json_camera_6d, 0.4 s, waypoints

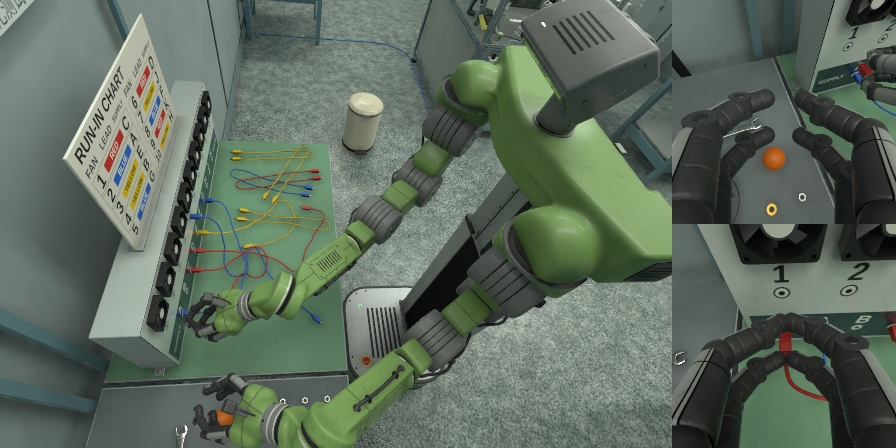R -312 221 753, -85 33 41, -5 -83 55, 0, tips 18 -2 146, 18 6 147, -18 9 147, -18 -6 146. L -231 334 622, -85 8 52, 27 -78 56, 15, tips 18 16 146, 18 -16 147, -18 -16 147, -18 16 146. Base. Camera 941, 11 -56 -82
{"right": {"position": [-0.312, 0.221, 0.753], "rotation": [-0.522, -0.446, -0.727, -0.054, -0.833, 0.550], "gripper": 0.000, "thumb": [0.018, -0.002, 0.146], "index": [0.018, 0.006, 0.147], "middle": [-0.018, 0.009, 0.147], "ring": [-0.018, -0.006, 0.146]}, "left": {"position": [-0.231, 0.334, 0.622], "rotation": [-0.446, -0.618, -0.647, 0.269, -0.782, 0.562], "gripper": 0.015, "thumb": [0.018, 0.016, 0.146], "index": [0.018, -0.016, 0.147], "middle": [-0.018, -0.016, 0.147], "ring": [-0.018, 0.016, 0.146]}, "base": [0.000, 0.000, 0.000]}

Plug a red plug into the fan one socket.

{"right": {"position": [-0.330, 0.222, 0.750], "rotation": [-0.522, -0.446, -0.727, -0.053, -0.833, 0.550], "gripper": 0.000, "thumb": [0.018, 0.031, 0.122], "index": [0.018, -0.041, 0.107], "middle": [-0.018, -0.036, 0.111], "ring": [-0.018, 0.037, 0.110]}, "left": {"position": [-0.231, 0.334, 0.622], "rotation": [-0.444, -0.619, -0.648, 0.268, -0.782, 0.563], "gripper": 0.015, "thumb": [0.018, 0.016, 0.147], "index": [0.018, -0.016, 0.147], "middle": [-0.018, -0.017, 0.147], "ring": [-0.018, 0.016, 0.147]}, "base": [0.000, 0.000, 0.000]}
